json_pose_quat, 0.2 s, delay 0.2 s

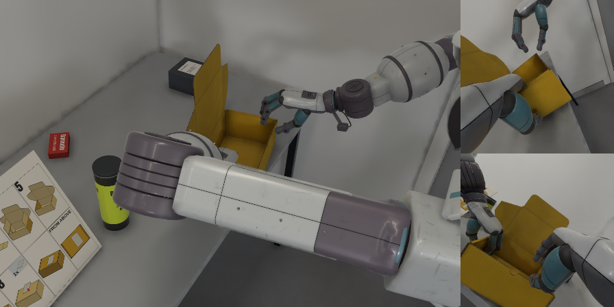R 604 -346 945, 53 10 -84, 82 18 54, 31, tips 21 32 153, 30 83 155, 5 84 154. L 662 -155 834, 11 -17 -98, -21 96 -19, 3, tips 22 -52 149, 29 -75 153, 6 -77 152. Base. Camera 204 752 1810, 33 -69 -65, -88 -47 4
{"right": {"position": [0.604, -0.346, 0.945], "rotation": [0.181, 0.606, 0.745, 0.213], "gripper": 0.031, "thumb": [0.021, 0.032, 0.153], "index": [0.030, 0.083, 0.155], "middle": [0.005, 0.084, 0.154]}, "left": {"position": [0.662, -0.155, 0.834], "rotation": [0.047, -0.109, 0.989, -0.091], "gripper": 0.003, "thumb": [0.022, -0.052, 0.149], "index": [0.029, -0.075, 0.153], "middle": [0.006, -0.077, 0.152]}, "base": [0.000, 0.000, 0.000]}

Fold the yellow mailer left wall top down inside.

{"right": {"position": [0.604, -0.346, 0.946], "thumb": [0.021, 0.033, 0.153], "index": [0.030, 0.084, 0.155], "middle": [0.005, 0.083, 0.154]}, "left": {"position": [0.661, -0.153, 0.834], "rotation": [0.047, -0.108, 0.988, -0.100], "gripper": 0.000, "thumb": [0.025, -0.076, 0.139], "index": [0.029, -0.055, 0.145], "middle": [0.006, -0.065, 0.148]}}
